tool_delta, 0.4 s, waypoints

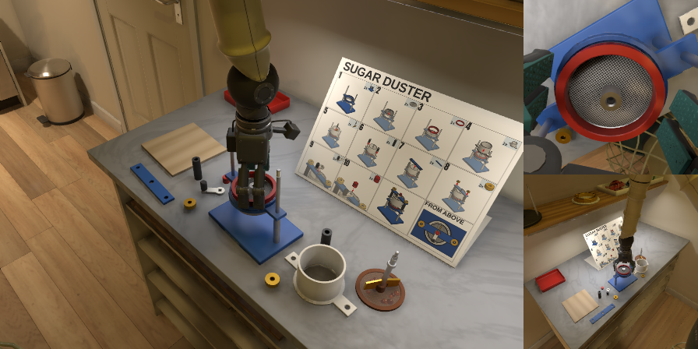R -15 561 619, 0 100 0, -9 0 -100, 103. Base. Camera 680, 0 65 76, 100 0 0

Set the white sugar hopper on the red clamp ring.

R526525466500500517500 B500500500
